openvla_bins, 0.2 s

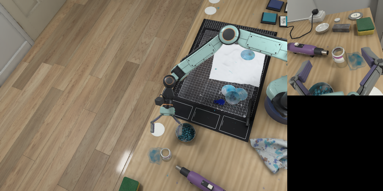R 84 147 866, -8 99 -10, -97 -6 22, 92. Camera 956, -17 -46 -87

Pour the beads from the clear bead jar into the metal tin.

done
